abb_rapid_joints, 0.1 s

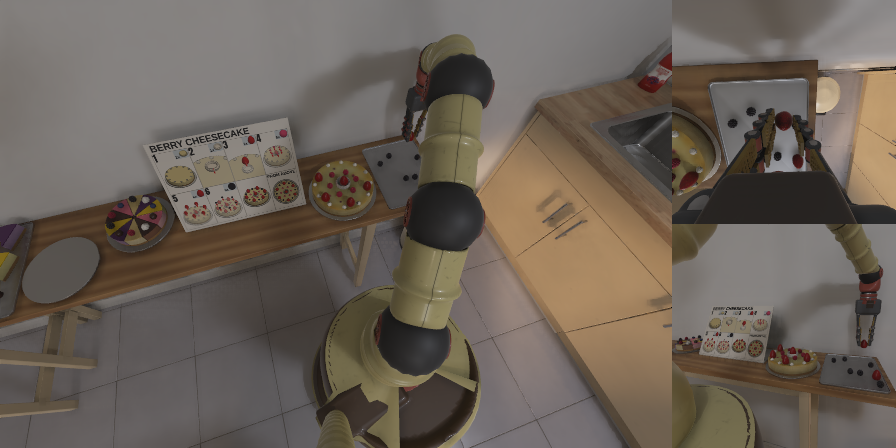R joints 41 43 19 57 0 60 -29, 606 -494 108, 1 0 -100, -21 -98 0, 28. Torso joints 250. Base. Camera 35 153 865, 43 -24 -87, -49 -87 0
MoveAbsJ [40.7,42.7,19.5,56.9,0.2,60.2,-28.6], vmax, fine, tool0;
g_MoveTo 28.4;
Set_torso [250.5];
Set_base [0.0,0.0,0.0];

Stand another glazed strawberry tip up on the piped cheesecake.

MoveAbsJ [40.6,43.1,18.5,56.0,0.1,62.2,-28.4], vmax, fine, tool0;
g_MoveTo 23.8;
Set_base [-0.1,-0.2,0.0];
